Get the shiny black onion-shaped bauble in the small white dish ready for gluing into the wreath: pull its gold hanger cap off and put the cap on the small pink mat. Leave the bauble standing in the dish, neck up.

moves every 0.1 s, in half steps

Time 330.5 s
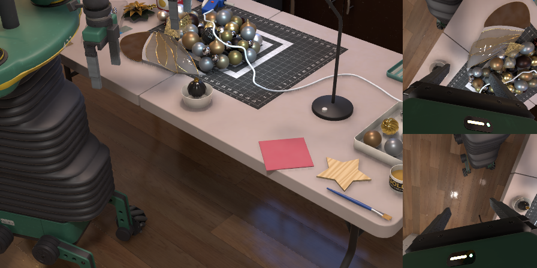C537 R432727618500600500530500596110e365622634 L477739718500600500530500596110e412629727

R498498501500500500460 L498498501500500500466
R504500507500500500460 L499500496499500496500
R514504517500498500460 L499506490496502493500
R523510526500496500460 L498512486494504489500
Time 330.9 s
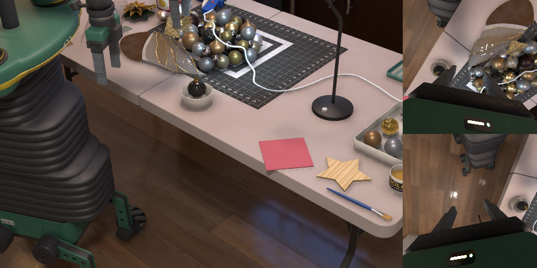C537 R434728620500600500529500596071e366622634 L477741717503600498530501595076e411628727

R531514530500496500462 L498514486494506487500
R534516533499496498500 L499516484493506483500
R537516538499494498500 L500516479493504483500
R539516544500494500500 L499518477490506482500
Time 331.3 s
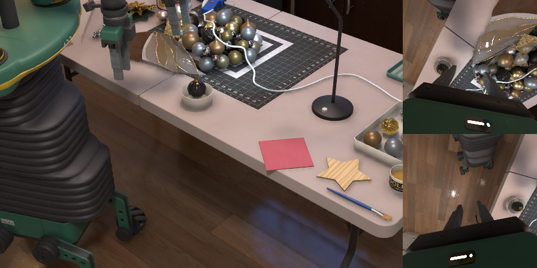C537 R442732628500600499525501597040e373624635 L477745713514599493534502594076e409627727

R542518545502494499500 L498520475490506480500
R545518549501494497500 L497522476490506480500
R547518550499494498500 L496522474489508478500
R548518552499494498500 L495522472489508478500
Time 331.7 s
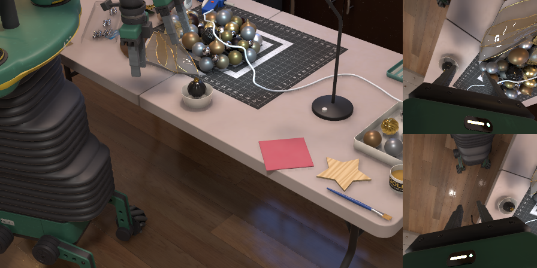C537 R452737638500600499521501598040e383629637 L477750707528595485540503592076e408626729

R550518551501494497500 L495522472489508478500
R550520551501494497500 L497522471489506478500
R552522553500492500500 L498522473488506476500
R552524553500492500500 L498522473488508476500
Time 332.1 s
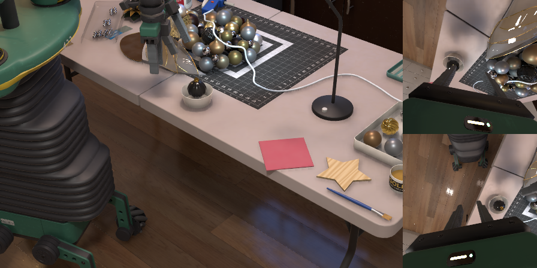C537 R463742649499600500516501599040e393636641 L477756702542588476545503589076e412629737

R550522553501494497500 L500522473486508477500
R550520551501494497500 L497522471487508479500
R547520550499494498500 L497520470487508479500
R546520546499494498500 L497518470489508478500
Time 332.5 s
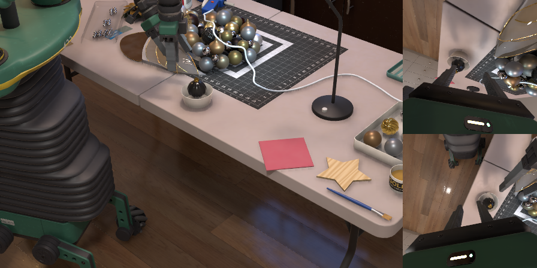C537 R474747661499600499512501599040e403645646 L477761696553578467550503586076e421637749

R543520543501494497500 L495518472489506478500
R541518542501494497500 L496518474490506480500
R536516541501494497500 L495516477490506480500e547566535
R534514540501494497500 L495514478490506482500
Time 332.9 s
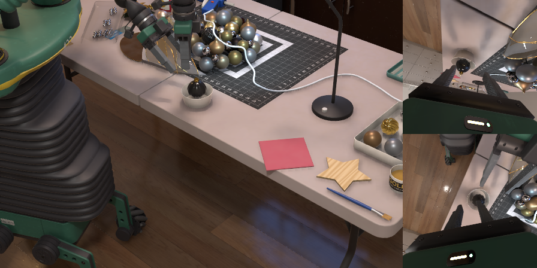C537 R483751670500600500507500600040e410656651 L477765691562567459554502584076e431649755

R533514538501494497500e529554512 L496514480491506484500
R529512533 L496514482493506485500
R527510525499498498500e525558505 L496510482494504487500
R518506517 L496506489495502491500
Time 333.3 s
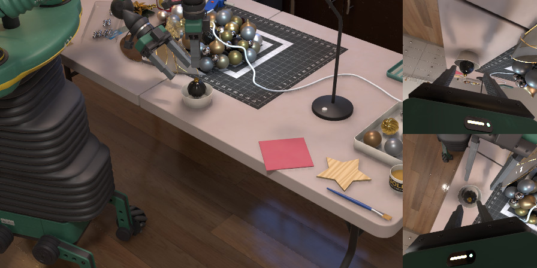C537 R489754677500600499504501600040e415667653 L477769687566559453557500582076e438661759

L496500495
R498498501502498499500
hold
hold
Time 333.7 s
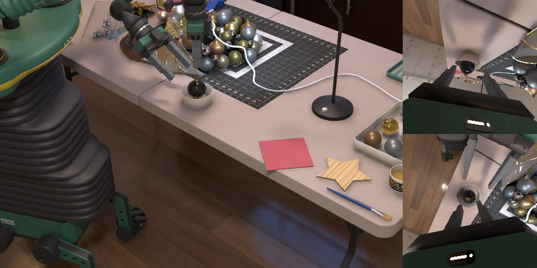C537 R490755677500600500504500600040e416670653 L476769687567558453557500582076e439663759

R497496499
hold
hold
R496492499 L495494497
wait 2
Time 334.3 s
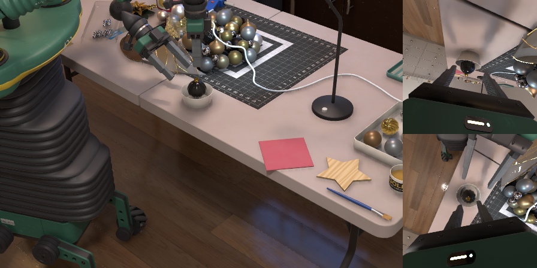C537 R490754677500600500504500600040e416669653 L476768687567558453557500582076e439662759

hold
R495502497500504500492 L503500495500500500491
R495506497500508500500 L508502491
R494508495500510500500 L511504488
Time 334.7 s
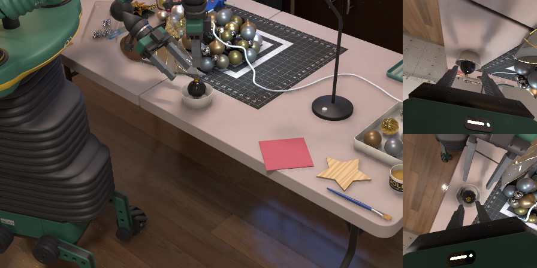C537 R489755677500600500506500600032e416669653 L477769686567558453557501582067e439663759

R494510495500512500500 L510504486
R494510495499514498500 L512506486
R494512495500514500500 L514506485
R494514495500514500500 L515506483
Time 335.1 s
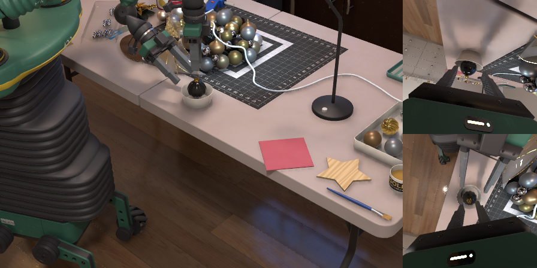C537 R489758676500600500516500599032e416669653 L480771683567558453557501582067e441665756

R494516495500514500500 L515506481
R494514495500512500500 L513506481
R494512495500512500500 L512504484
R495508497499512498500 L512502486
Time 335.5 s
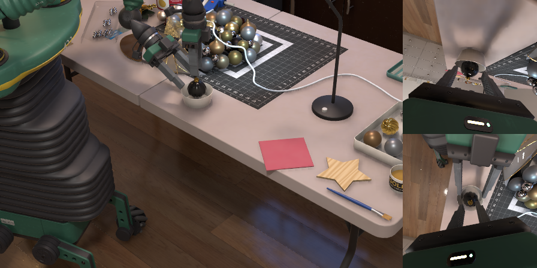C537 R488762676500600500526500597032e416670653 L484773680567558453557501582067e443667753

R496506499501508497500 L509500489
R497502499502504499500
R497500497500502500500 L499498498
L497498499
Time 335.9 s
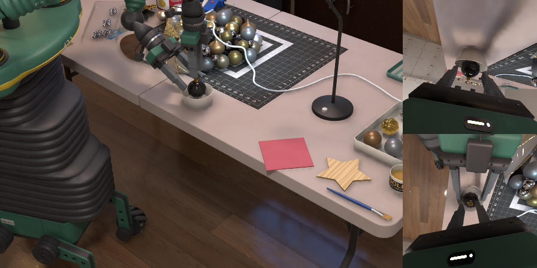C537 R488763675500600500530500596032e416670653 L485773678567558453557501582067e444668752

hold
hold
L499500496
L503502495
L506504494
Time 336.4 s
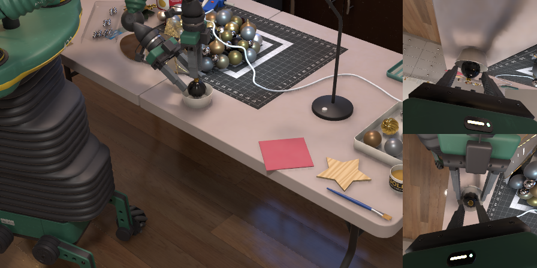C537 R488763675501600500530500596032e416670653 L486774678567558453557501582067e444668752

L510504491
L510506491
L510506491
L510506491e508516498
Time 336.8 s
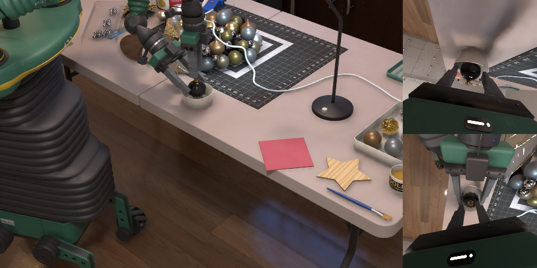C537 R488763675501600500530500596032e416670653 L488776676567558453557501582067e445670750

L508506491
L506504494
L505504494
L503500495
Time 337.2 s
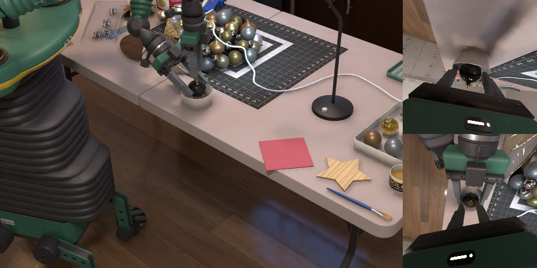C537 R488763675500600500530500596032e416669653 L490778675567558453557501582067e446673750

hold
hold
L497496499502500499492
hold
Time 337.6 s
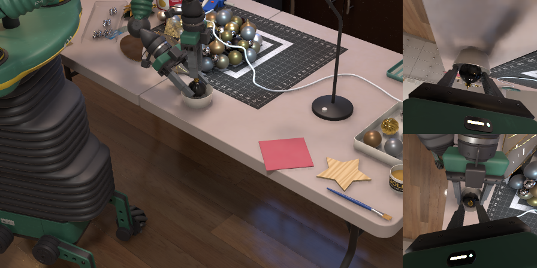C537 R488763675500600500530500596032e416669653 L490778674567558453557500582059e446672749

hold
L497498499500500500492
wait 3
L497498499500500500492
hold
hold
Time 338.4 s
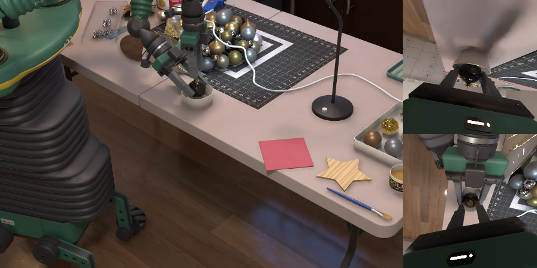C537 R488763675501600500530500596032e416669653 L490778674567558453557500582058e447673749

R498500501500500500494
R498506501
R497510499e506512494
R497510499
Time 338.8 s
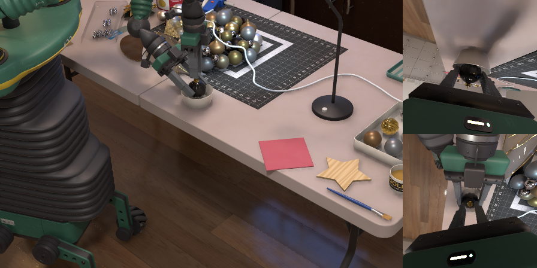C537 R488764676500600499530500596026e417671653 L490778674567558453557500582058e447673749

R497512497
R497512499
R497512499
R498512501
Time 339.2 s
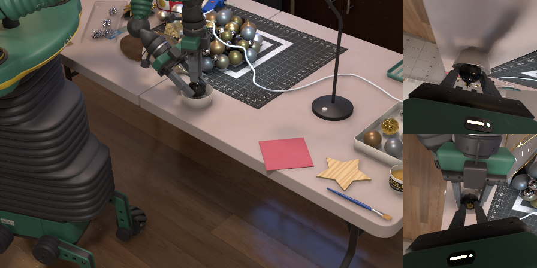C537 R488768676500600500530500596026e418672653 L490778674567558453557500582058e447673749

R497510499
R497508499
hold
hold
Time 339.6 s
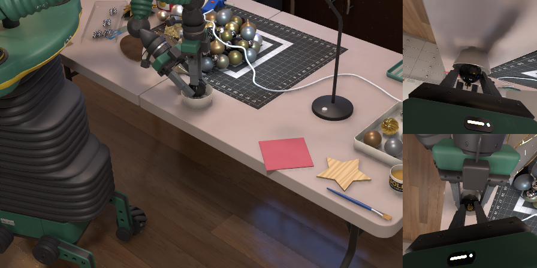C537 R488770676500600500530500596026e418673653 L490778674567558453557500582058e447673749

hold
R497500499
R497502499
hold
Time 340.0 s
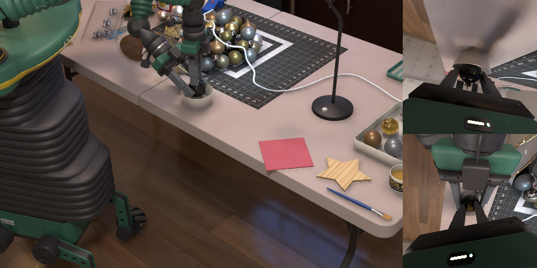C537 R488771676500600500530500596026e418674653 L490778674567558453557500582058e447673749

hold
R497498499500500500474
hold
hold
R497498499
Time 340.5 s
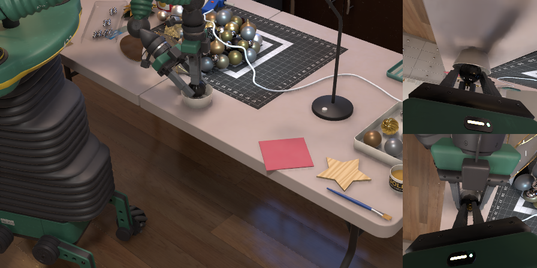C537 R488770676500600499530500596014e418674653 L490778674567558453557500582058e447673749

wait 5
R497496499
R497492499
R497490499
R496490499
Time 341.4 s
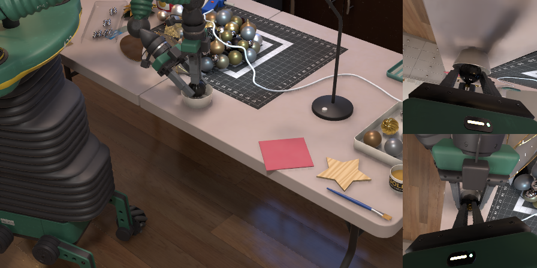C537 R488770676500600499530500596014e418673653 L490778674567558453557500582058e447673749

R496492499
R497492499
R497492499
R497490499
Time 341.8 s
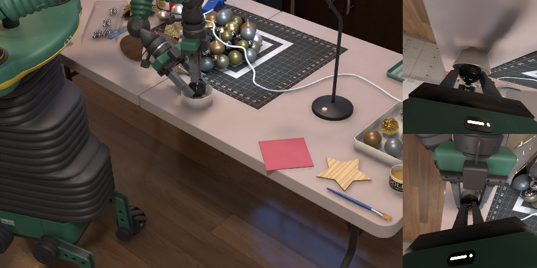C537 R488768676500600499530500596014e418672653 L490778674567558453557500582058e447673749

R497490499
R497492499
R497492499
R497492499
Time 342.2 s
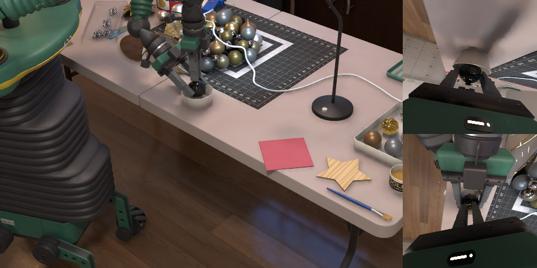C537 R488767676500600499530500596014e417672653 L490778674567558453557500582058e447673749

R497492499
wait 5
R497498499
hold
hold
hold
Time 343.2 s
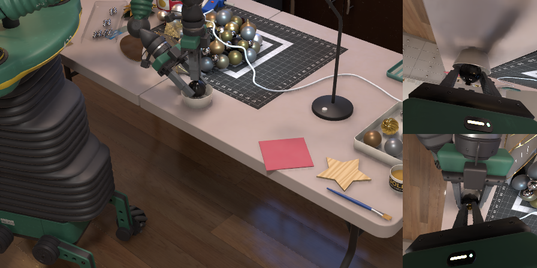C537 R488767676500600499530500596014e417671653 L490778674567558453557500582058e447673749

R497488497 L500498500500500500514
R496478495 L500498500500500500509
R496472493
R494470489
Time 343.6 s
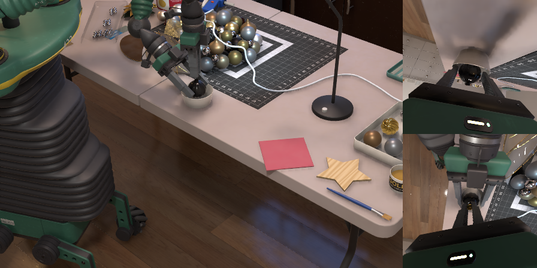C537 R488763675500600500530500596014e417669652 L490778675567558453557500582067e447673749

R493468483
R489470478
R487474473
R485478467
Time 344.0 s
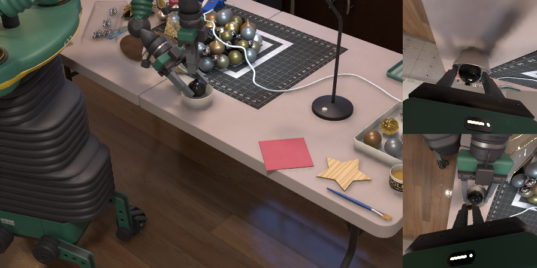C537 R486757670501600500530500596014e415663650 L490778675567558453557500582067e447673749

R485482465 L497496499
R484488463
R484492463
R487492466
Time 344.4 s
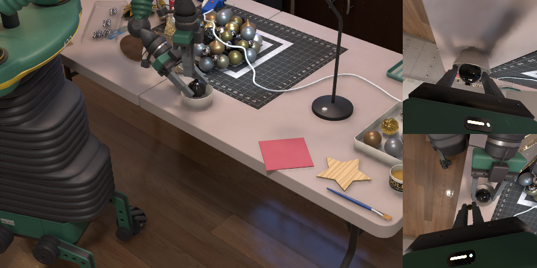C537 R483756663500600500530500596014e412658645 L490778675567558453557500582067e447673749

R491494480
hold
hold
R497498499
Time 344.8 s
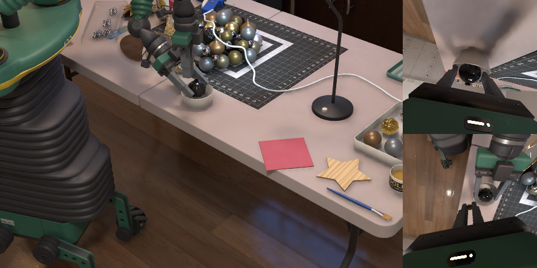C537 R483755661500600499530500596014e412657644 L490778675567558453557500582067e447673749

L497496499
L494494500
L489490504
L484484509
L478480516
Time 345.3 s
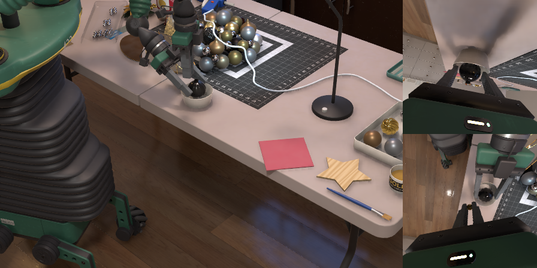C537 R483755661500600499530500596014e412657644 L488776676567558453557500582067e446671750

L471474520
L467470523500500500523
L466472524507500508500
L466476524512498517500
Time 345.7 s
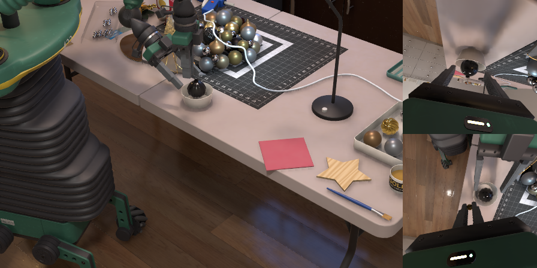C537 R483755661500600499530501596014e412657644 L482771681565560454557500582088e442663752

L464476524516496522500
L462476525517496526500
L459474530517496526500
L459472536517496526500
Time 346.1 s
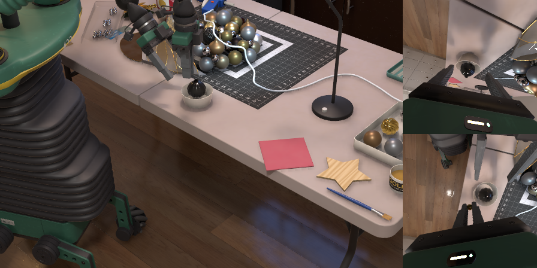C537 R483755661500600499530500596014e412657644 L475766687555575463555501584090e431646747

L460470538517496526500
L460468538517496526500
L458468539517496526500
L456468541517496526500
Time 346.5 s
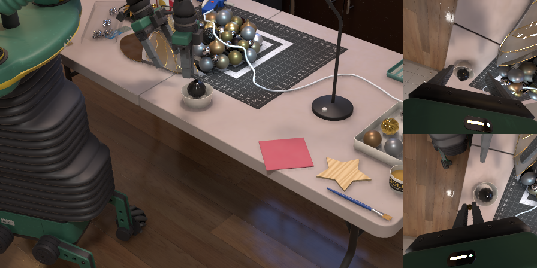C537 R483755661500600499530501596014e412657644 L466761695541588474552501585090e415630739

L456466541516496524500
L461462542514498523500
L463462541513498521500
L463468541513496521500
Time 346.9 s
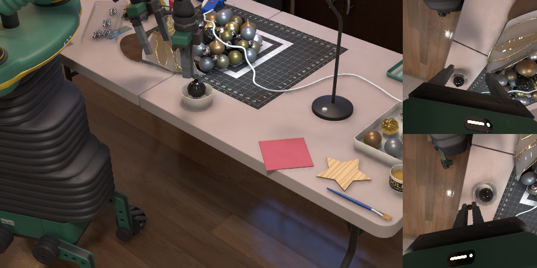C537 R483755661500600499530500596014e412657644 L458754704526595483551501586090e399623727

L465472541515496520500
L472474538514496517500
L483482524508498512500
L493492511504500505500
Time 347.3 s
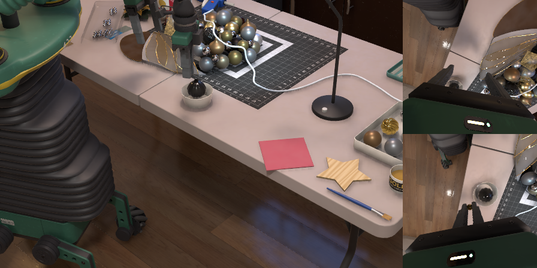C537 R483755661500600499530500596014e412657644 L452749711515598491549500587090e392621726

hold
hold
hold
B505497500
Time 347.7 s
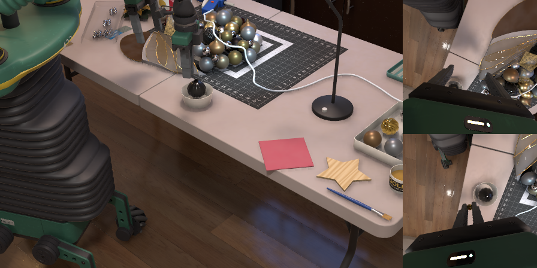C537 R483755661500600499530500596014e412657644 L452749711515599492549500587090e393621726

B513493500
B522488500
B530484500
B538480500
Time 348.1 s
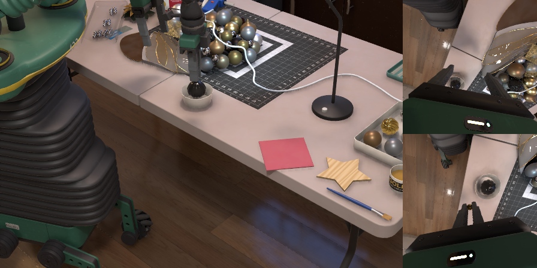C537 R490755654500600499530501596014e419657637 L459749705515598491549500587090e400621719

B545476500
B550473500
B554471500
B557469500
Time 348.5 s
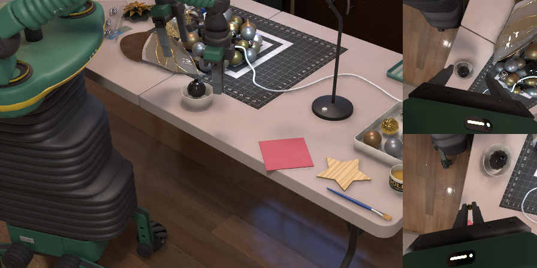C537 R507755636500600499530500596014e436657619 L476749687515599492549500587090e417621701

B559468500
B559469500
B557470500
B554471500
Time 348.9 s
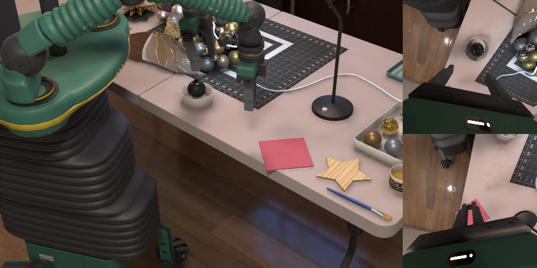C537 R528756615500600500530500596014e457657598 L497749665515599492549500587090e438621680

B549473500
B544477500
B537480500
B529484500
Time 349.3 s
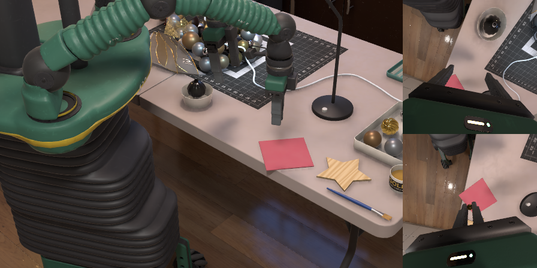C537 R544756599500600500530500596014e472657583 L513749649515599492549500587090e453621665

B521489500
B512494500
hold
hold
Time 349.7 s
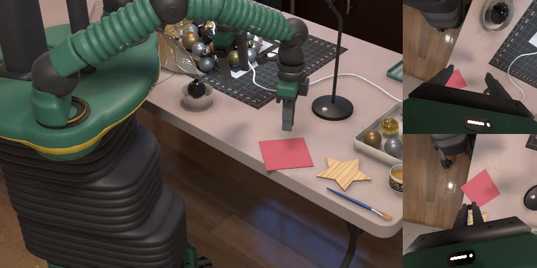C537 R548756594500600500530500596014e477657578 L518749644515599492549500587090e458621660

hold
hold
hold
hold
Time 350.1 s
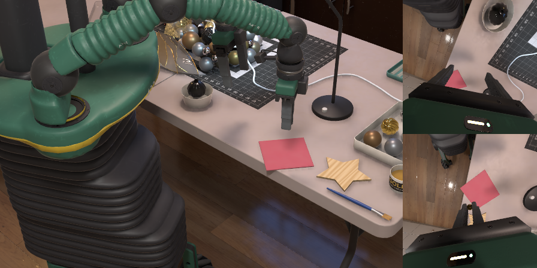C537 R548756595500600499530501596014e477657578 L517749645515599492549500587090e458621660

hold
hold
hold
hold
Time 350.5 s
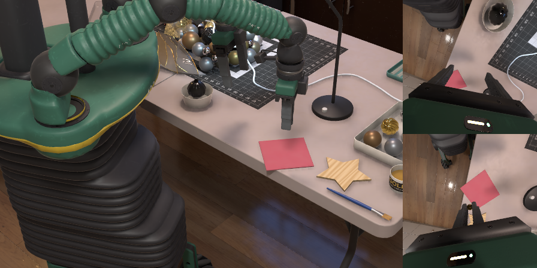C537 R548755595500600499530500596014e477657578 L517749645515599492549500587090e458621660

R498500501
R497502505
R498508513
R500512519
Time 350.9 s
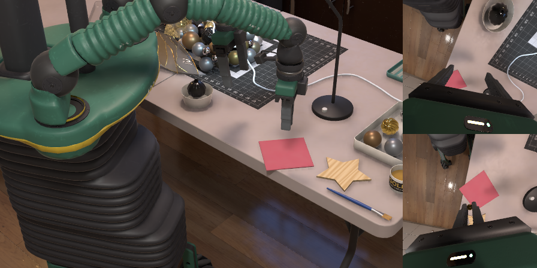C537 R548757597500600499530501596014e478658579 L517749645515599492549500587090e458621660

R501518523
R501524523
R501532523
R502536525
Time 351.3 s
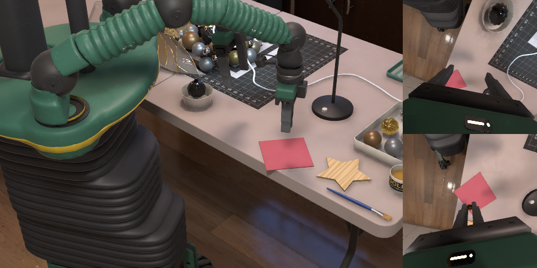C537 R549763602500600499530501596014e480662582 L517749645515599492549500587090e458621660

R500540521
R502542518
R500544515
R500546513
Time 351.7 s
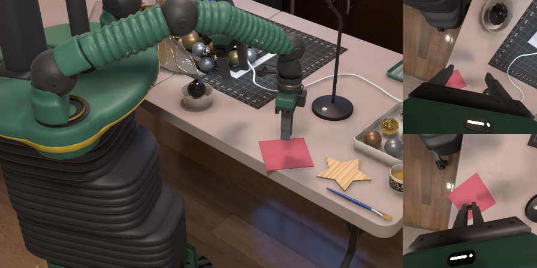C537 R549773606500600499530501596014e482669585 L517749645515599492549500587090e458621660

R499546511
R498544507
R499538504
R499534503
